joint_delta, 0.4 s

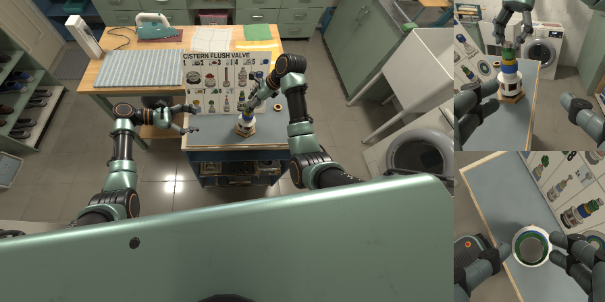R joints 26 5 87 27 -98 38, 598 -183 1078, 23 37 -90, 85 -53 0, 41, tips 0 -29 145, 12 29 146, -12 29 146. L joints 21 5 71 78 -92 2, 535 56 1097, 0 -96 -29, -100 0 0, 67, tips 0 43 146, 12 -41 147, -12 -41 147. Torso joints 919. Base. Camera 116 -9 1659, 43 -6 -90, -15 -99 0

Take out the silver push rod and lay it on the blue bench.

R499499498499504499476t500516496i500487498m500487498 L500500499500500500499t500500500i500500500m500500500 B500500500
